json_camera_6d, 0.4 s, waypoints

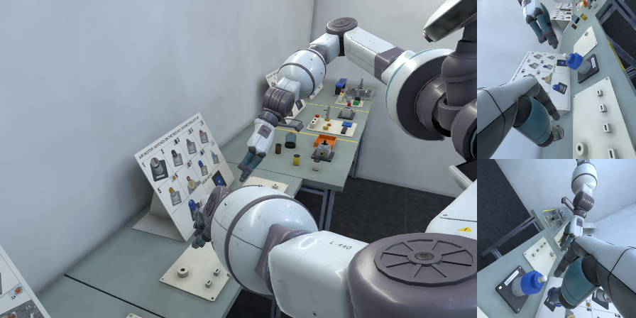R 21 45 1077, -44 81 38, -23 30 -92, 13, tips 21 35 153, 23 81 155, 9 54 93. L -104 198 889, -47 72 51, 2 59 -81, 4, tips 21 -40 153, 24 -76 155, 8 -54 93. Camera 684, 2 -90 -44
{"right": {"position": [0.021, 0.045, 1.077], "rotation": [0.866, 0.497, -0.051, -0.229, 0.305, -0.924], "gripper": 0.013, "thumb": [0.021, 0.035, 0.153], "index": [0.023, 0.081, 0.155], "middle": [0.009, 0.054, 0.093]}, "left": {"position": [-0.104, 0.198, 0.889], "rotation": [0.882, 0.367, 0.296, 0.024, 0.592, -0.805], "gripper": 0.004, "thumb": [0.021, -0.040, 0.153], "index": [0.024, -0.076, 0.155], "middle": [0.008, -0.054, 0.093]}}

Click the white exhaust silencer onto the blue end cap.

{"right": {"position": [0.059, 0.011, 1.138], "rotation": [0.866, 0.497, -0.052, -0.230, 0.304, -0.924], "gripper": 0.013, "thumb": [0.021, 0.034, 0.153], "index": [0.023, 0.082, 0.155], "middle": [0.009, 0.054, 0.093]}, "left": {"position": [-0.103, 0.198, 0.890], "rotation": [0.882, 0.366, 0.295, 0.025, 0.590, -0.807], "gripper": 0.004, "thumb": [0.021, -0.040, 0.153], "index": [0.024, -0.075, 0.155], "middle": [0.008, -0.054, 0.093]}}
